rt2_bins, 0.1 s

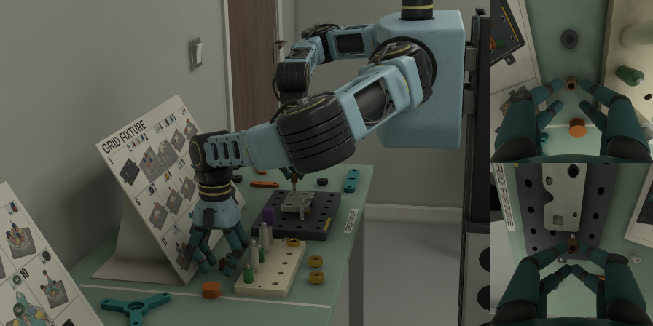R 317 -82 82, 0 -1 -100, 100 10 0, 10, tips 19 -11 131, 19 15 131, -19 6 128, -19 -6 128. L 392 297 22, 0 0 -100, -100 6 0, 25, tips 19 21 131, 19 -21 131, -19 -20 131, -19 21 131. Base. Camera 17 1439 596, 25 -92 -30, -97 -25 -5

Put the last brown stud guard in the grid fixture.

0 128 128 122 128 128 128 255 128 128 128 128 128 128 128 128 128 128 128 128 129 129 127 128 128 128 197 128 128 128 128 128 128 128 128 128 128 128 128 128 128 128
